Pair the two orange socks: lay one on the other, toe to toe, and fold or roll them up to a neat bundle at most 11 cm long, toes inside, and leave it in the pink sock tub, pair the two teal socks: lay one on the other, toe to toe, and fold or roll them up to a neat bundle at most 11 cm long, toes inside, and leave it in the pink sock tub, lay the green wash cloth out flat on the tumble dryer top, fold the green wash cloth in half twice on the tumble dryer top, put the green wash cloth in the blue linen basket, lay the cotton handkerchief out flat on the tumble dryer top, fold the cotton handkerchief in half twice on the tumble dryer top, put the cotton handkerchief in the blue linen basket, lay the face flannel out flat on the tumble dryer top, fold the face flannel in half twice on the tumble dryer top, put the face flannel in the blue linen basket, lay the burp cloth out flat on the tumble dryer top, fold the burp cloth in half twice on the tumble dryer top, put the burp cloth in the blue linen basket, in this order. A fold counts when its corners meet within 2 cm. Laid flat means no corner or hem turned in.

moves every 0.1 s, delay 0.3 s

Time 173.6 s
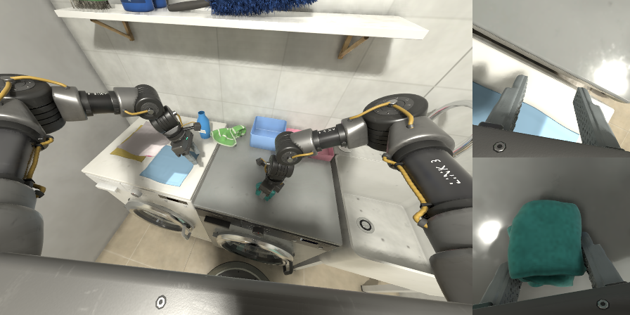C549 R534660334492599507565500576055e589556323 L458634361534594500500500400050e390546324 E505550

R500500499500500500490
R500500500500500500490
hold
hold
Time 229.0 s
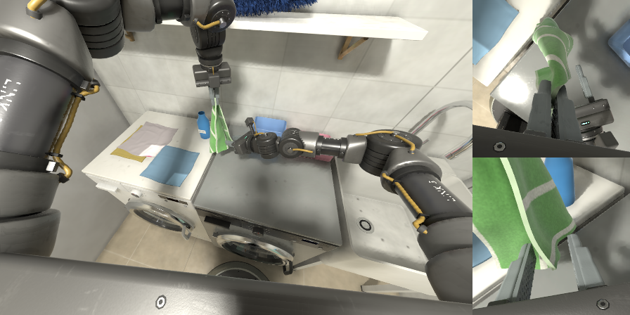C549 R494624380436547561569500572035e597575317 L481579382498600509597500526003e447507325 E505550

R500500500500500500496
hold
R500500499500500500497
hold
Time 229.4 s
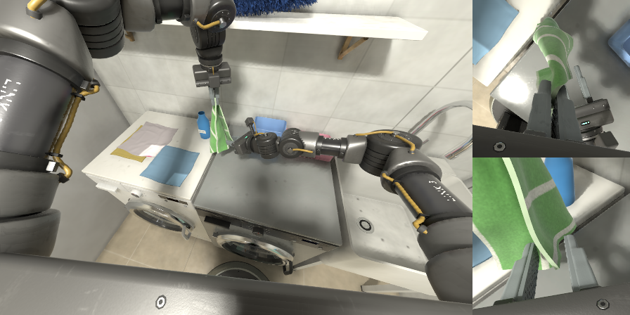C549 R494624380436547561569500572028e597575317 L481579382498600509597500526003e447507325 E505550

R500500500500500500496
hold
R500500500500500500497
hold
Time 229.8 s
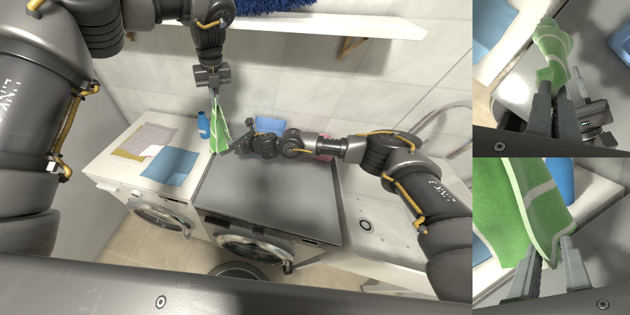C549 R494624380436547561569500572021e597575317 L481579382498600509597500526003e447507325 E505550

R500499500500500500496
hold
R500500500500500500497
hold
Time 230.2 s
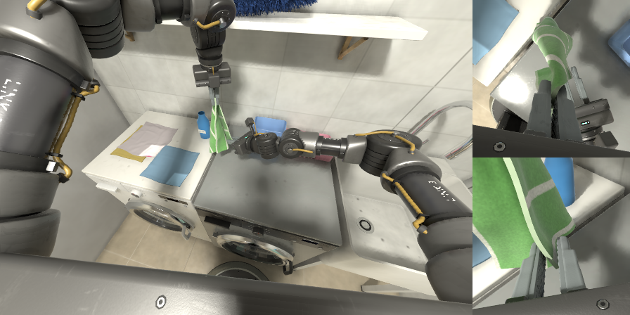C549 R494624380436547561569500572014e597575317 L481579382498600509597500526003e447507325 E505550

R500500499500500500503
R500499499500500500497
hold
hold
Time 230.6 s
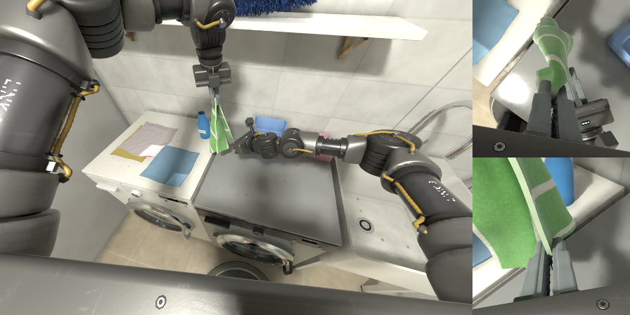C549 R494624380436547561569500572005e597575317 L481579382498600509597500526003e447507325 E505550

R500500500
hold
hold
R500500500500500500506
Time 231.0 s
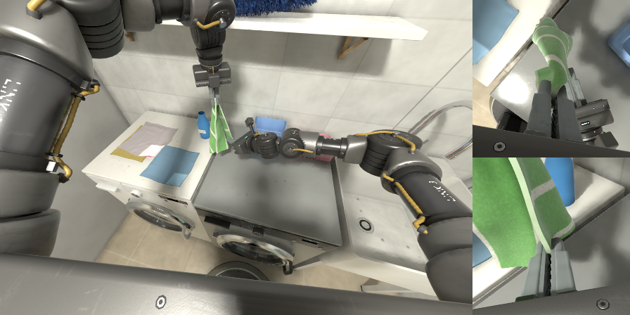C549 R494624380436547561569500572003e597575317 L481579382498600509597500526003e447507325 E505550

hold
hold
R501500498500499499500 L499500500500502500500
R502499496 L498500499500505500500
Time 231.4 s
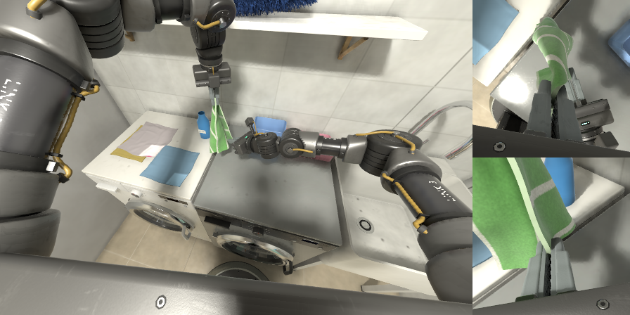C549 R494624380436547561569500572003e597575317 L481579382498600509597500526003e447507325 E505550

R504497494499498498500 L497499499500509500500
R505496491498497497500 L497499499500512500500
R507495490497495497500 L496500498500514500500
R507496490497495497500 L496501498501515500500
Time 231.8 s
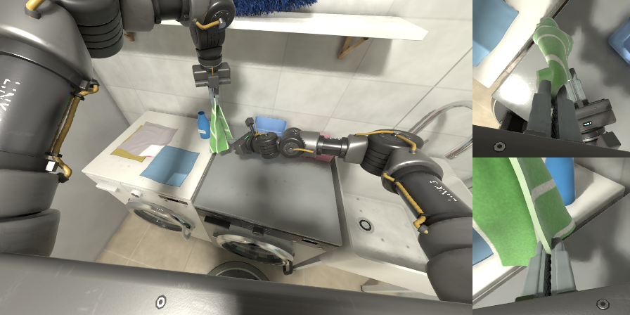C550 R494624379436548561569500573003e597574317 L481579381498600509597500523003e446507325 E505550

R508495490497496497500 L497501498501516500500
R508495490497496497500e508484500 L497501497500516500500
R509494490497495497500 L497500496500516500500
R509493490498495497500 L498500496500516500500
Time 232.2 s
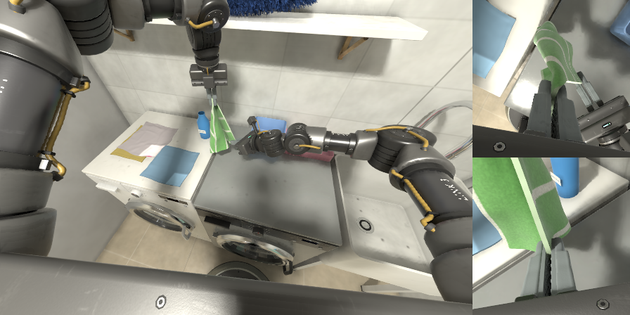C549 R497622376435552555565499576003e601570317 L480579381500600509600500503003e442506324 E505550

R510493491498495497500 L498500496501516500500
R510493492497495497500 L498502496501516500500e491494497
R511493493497496496500 L498502496500516499500
R511492493497496495500 L499501496500516499500
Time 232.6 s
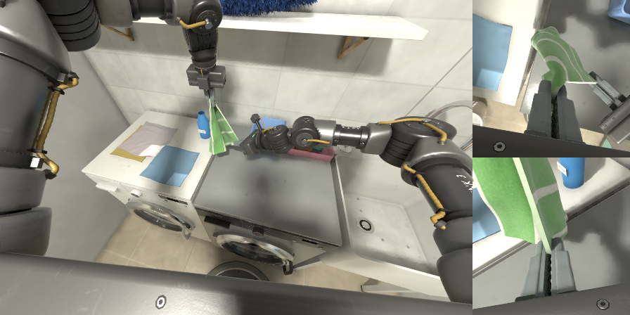C549 R501619371434557549560500580003e604564316 L478580380502600510598500480003e439504324 E505550

R510493493497495495500 L499501495500516500500
R511492493497494494500 L500502494501516500500
R512492493497494493500 L501502494501516499500
R513491493496494493500 L501502494500515499500
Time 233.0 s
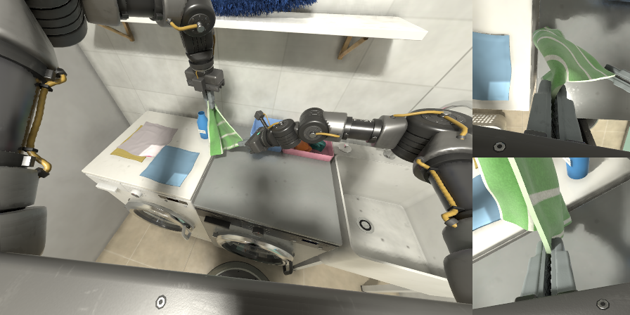C549 R505617368435562543555500584003e607558316 L478581378505599509590500457003e435503323 E505550

R513490494496494493500 L501503493500516499500
R514489494496494492500 L501504493500516500500
R514490494497495492500 L502504492501515500500
R513490494497495493500 L502504492501515499500
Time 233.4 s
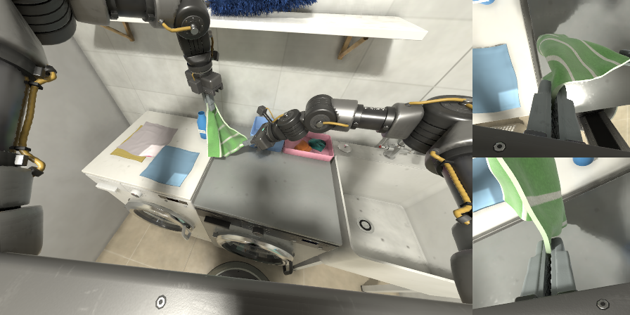C549 R510613365437570534547499588003e609551315 L478581376508599509578500438003e431502322 E505550

R513489494496494493500 L502504492500516499500e495496497
R513489494496494493500 L503503492500516499500
R513489494497494493500 L503503492500516499500
R513490494497494492500e496478498 L503503492501516499500
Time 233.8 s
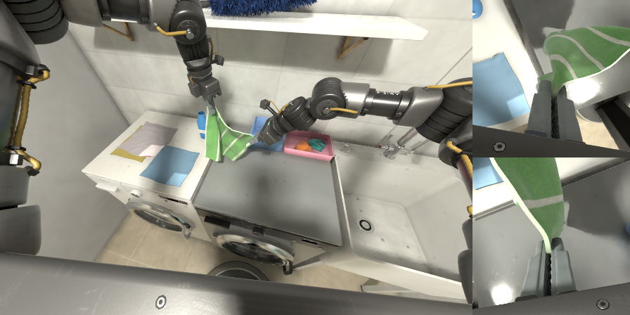C549 R516609363443578526540499592003e609542315 L479583373510599508562500422003e428502322 E505550

R514488495497494491500e491475499 L503504492501516499500
R515487494497494490500e491475498 L503505491500516499500
R517485494497493489500 L504506490500516499500
R518484493497492488500 L506506489500516499500
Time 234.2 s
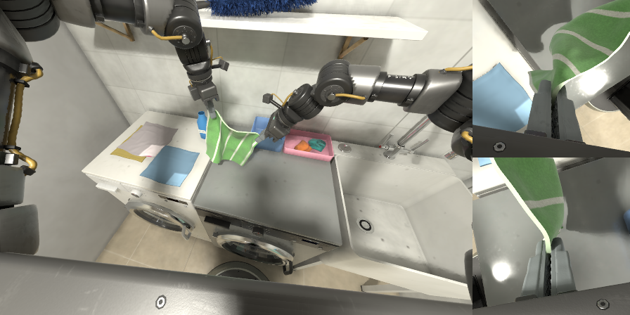C549 R522604360449584518532499595003e608534314 L480585369513599506542500409003e427500321 E505550

R519484493497493487500 L508505488500516499500
R518484493497493487500 L508506488500516499500
R516485494497493488500 L507506489500515499500
R514486495498493489500 L507505490500514499500
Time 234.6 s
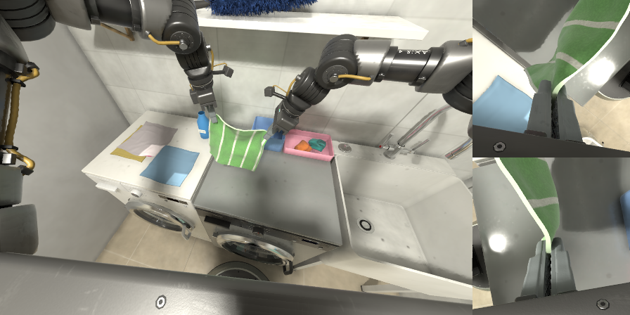C549 R529598358461592510522499598003e604523313 L482587365515599503520500402003e426500321 E505550

R511490497499494491500 L506504493500511499500
R507494498499496494500 L504503495500507499500
R503497499
hold
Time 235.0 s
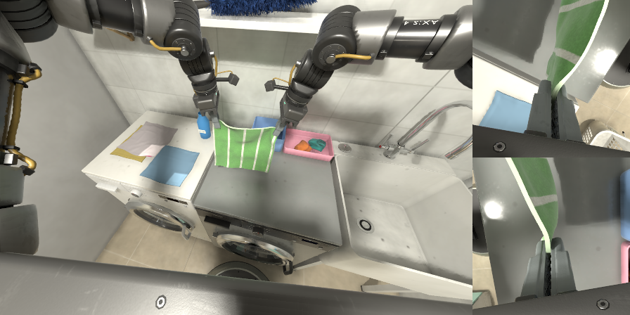C549 R536592355477597503512500599003e597514312 L485589361517599499498500400003e427501321 E505550

hold
hold
hold
hold
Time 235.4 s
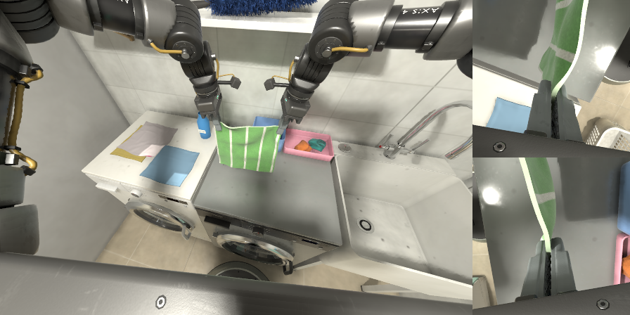C549 R538590355483598502509500600003e595511311 L486590359517598498492500400003e427501321 E505550

hold
hold
hold
hold
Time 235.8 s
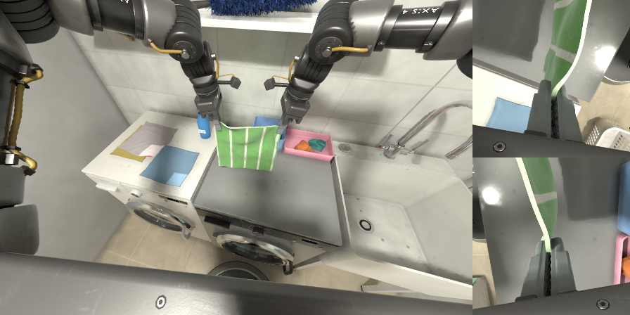C549 R537590355482598502509500600003e595511311 L486590360517598498492500400003e427501321 E505550

hold
hold
hold
hold
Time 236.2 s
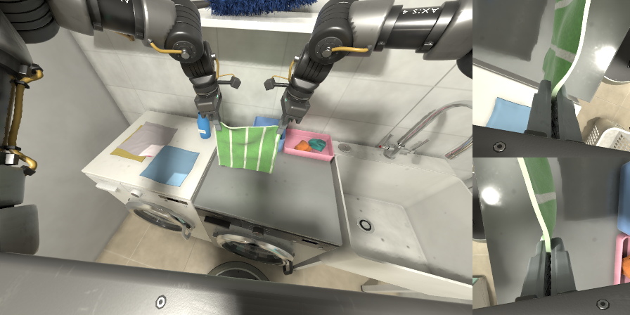C549 R537590355482598502509500600003e595511311 L486590360517598498492500400003e427501321 E505550

hold
hold
hold
hold
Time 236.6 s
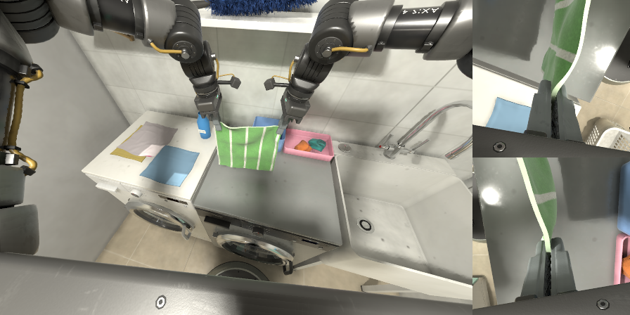C549 R537590355482598502509500600003e595511311 L486590360517598498492500400003e427501321 E505550

hold
B500500494
B500500479
R502500500 L502500500 B500500461
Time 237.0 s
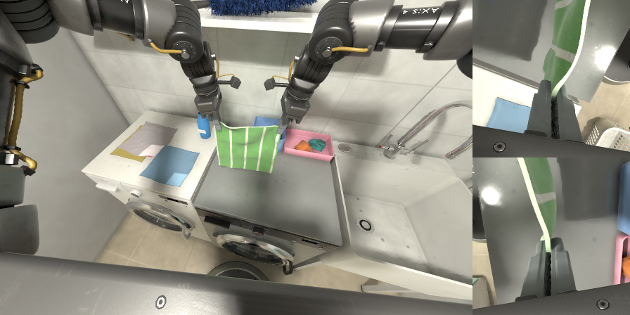C549 R537590355482598502509500600003e595511311 L486590360517598498492500400003e427501321 E505550

R504500499500500500500 B500500450
B500500448
B500500458
B500500477
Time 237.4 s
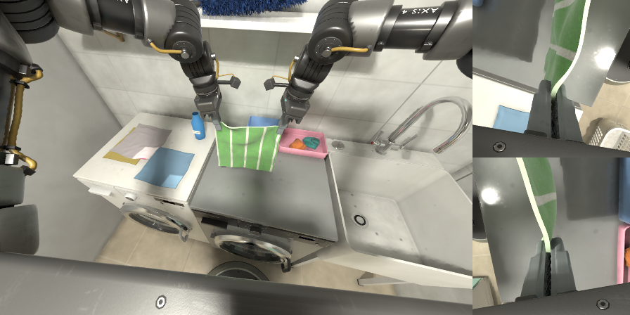C550 R538590355483599502508500600003e596511311 L487590360518598498492500400003e428501321 E505550

R495499500
L494500500
hold
hold
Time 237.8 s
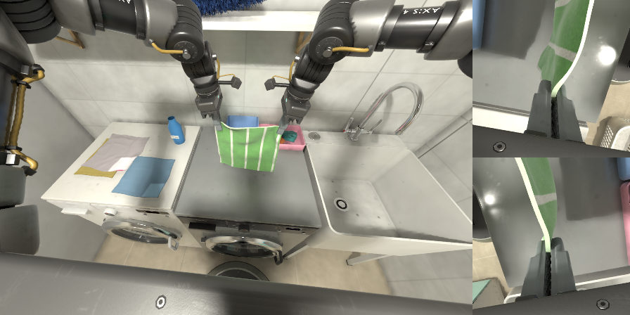C549 R537590355482598502508500600003e593511311 L486590360517599498492500400003e426501321 E505550

hold
L502499499
hold
hold
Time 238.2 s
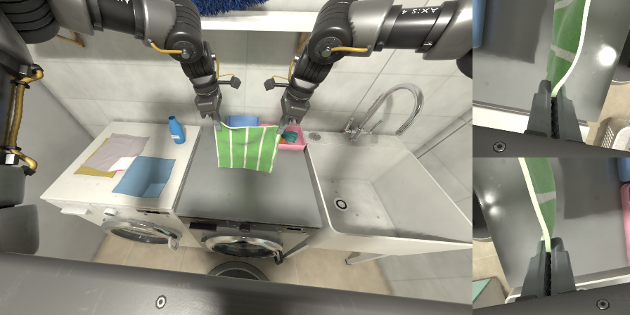C550 R538590355483599501508500600003e595511311 L486590360518598498492500400003e427501321 E505550

R498500500
hold
hold
R501497500 L501497500
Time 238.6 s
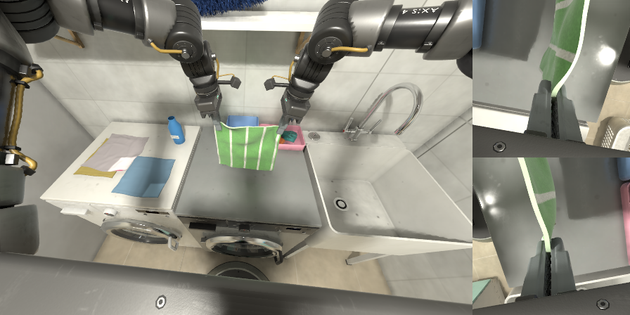C549 R538590355483598502508500600003e595511311 L486590360517598498492500400003e427501321 E505550

R500491500e501491500 L500491500e500491500
R500482499e501482500 L499482500e500482500
R500476499e500477500 L499476499e500477500
R500474499e499476499 L500474499e500477499
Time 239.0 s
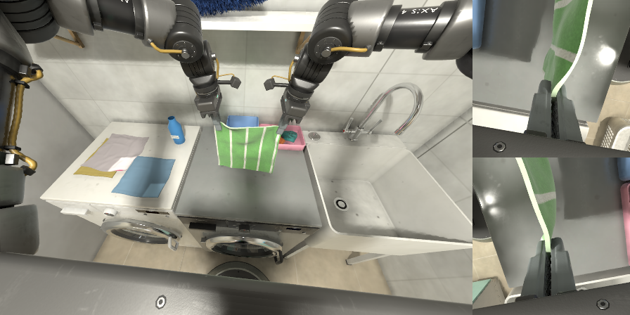C549 R538590355483598501508500600003e594511311 L486590360517598498492500400003e426501321 E505550

R500475500e499477499 L501475499e500477499
R500480500e500479500 L500480500e500479500
R500488500e501486502 L500489500e500485502
hold
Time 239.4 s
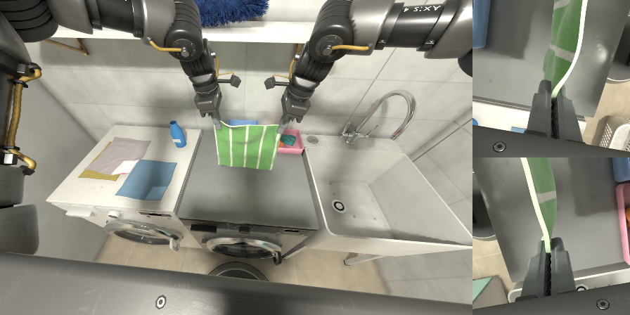C549 R538589355483598501508500600003e594510311 L486589360517598498492500400003e427501321 E505550

hold
hold
hold
hold
